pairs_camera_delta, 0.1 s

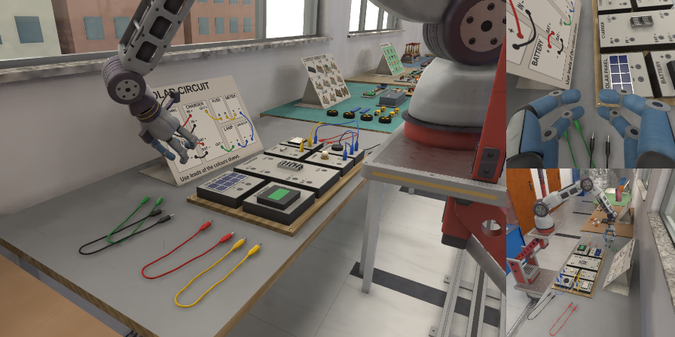R -186 -42 939, 30 55 78, 83 25 -50, 22, tips 18 -20 130, 18 18 128, -18 18 147, -18 -18 147. Base. Camera 451, -1 -93 -37

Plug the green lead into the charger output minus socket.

position x=-28 y=+12 z=+5 rotation rx=+5.5 ry=-4.6 rz=-6.2 thumb thumb_x=+0 thumb_y=-1 thumb_z=+0 index index_x=+0 index_y=-1 index_z=+0 middle middle_x=+0 middle_y=+0 middle_z=+0 ring ring_x=+0 ring_y=-1 ring_z=+0
